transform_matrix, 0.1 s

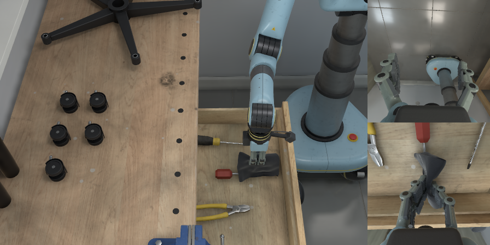R 544 -375 85, 0 0 -100, -100 0 0, 4. L 615 241 204, -1 0 -100, 0 -100 0, 104. Camera 1361 -504 1362, -60 -7 -80, -3 100 -6
right matrix: 0.002 -1.000 -0.003 0.544 -1.000 -0.002 -0.003 -0.375 0.003 0.003 -1.000 0.085; gripper: 0.004
left matrix: 1.000 0.000 -0.014 0.615 0.000 -1.000 -0.001 0.241 -0.014 0.001 -1.000 0.204; gripper: 0.104

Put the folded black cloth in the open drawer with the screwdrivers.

right matrix: 0.002 -1.000 -0.005 0.524 -1.000 -0.002 -0.002 -0.376 0.002 0.005 -1.000 0.063; gripper: 0.000
